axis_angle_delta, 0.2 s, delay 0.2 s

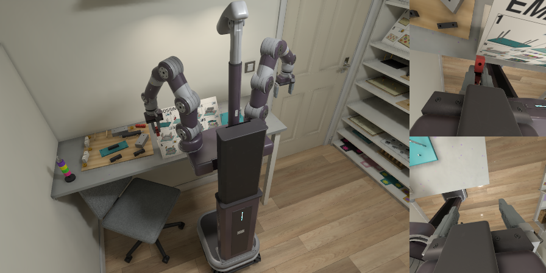R 231 -470 274, 0 0 -100, 0 -100 0, 94. L 268 330 212, 0 0 -100, 1 -100 0, 17. Base. Camera -891 399 1094, 73 -22 -65, -33 -94 -5

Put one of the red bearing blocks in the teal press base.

right position: -0.1 0.0 0.0; rotation: -0.94 -0.34 0.00 0.1
left position: -0.1 0.0 0.0; gripper: 0.0
base: -1.2 -12.2 -0.1
